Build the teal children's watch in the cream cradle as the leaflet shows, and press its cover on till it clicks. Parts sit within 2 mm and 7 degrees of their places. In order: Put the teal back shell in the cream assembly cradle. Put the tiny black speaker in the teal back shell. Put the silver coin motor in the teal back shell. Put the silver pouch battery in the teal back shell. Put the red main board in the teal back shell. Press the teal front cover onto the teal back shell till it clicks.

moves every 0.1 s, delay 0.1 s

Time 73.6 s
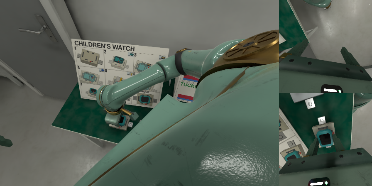C559 R479652302499600499478499403046e544589335 L400604255499600500431500427110e394577189

R500502500
R500503500
hold
R500503500
hold
R500502500
R500500500
hold
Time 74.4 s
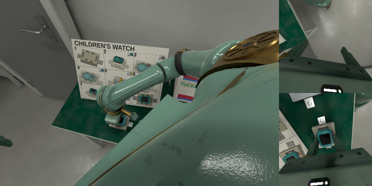C559 R479653303499600499478499403046e544590335 L400604255499600500431500427110e394577189

hold
hold
R501500499500500500514
R501500499500500500508
R500498500
R500492500
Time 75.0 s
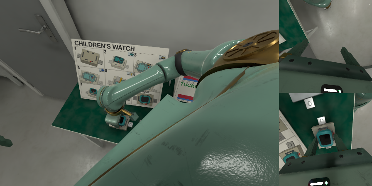C559 R479653302499600499478499403054e544590335 L400604255499600500431500427110e394577189

R499485500
R498477497
R496471492500500499540
R493468485500500499540
R490467480500500500540
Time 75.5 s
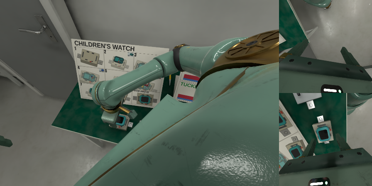C559 R478642300500600499478499403081e541587337 L400604255499600500431500427110e394577189

R489470478500500500516
R489475480
R492482484
R494487489
R497493494
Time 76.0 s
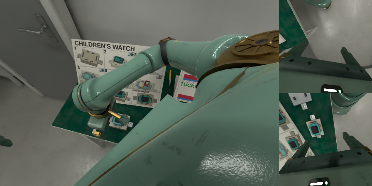C559 R473630291500600499477499403110e528581339 L400604255499600500431500427110e394577189

hold
hold
hold
hold
hold
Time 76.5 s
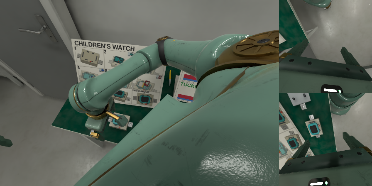C559 R472628290500600499478499403110e525580339 L400604255499600500431500427110e394577189

hold
hold
hold
hold
hold
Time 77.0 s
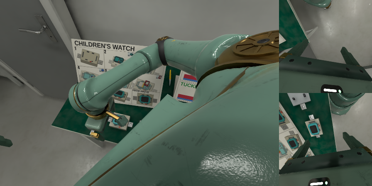C559 R472628290500600499478499403110e525580339 L400604255499600500431500427110e394577189

done
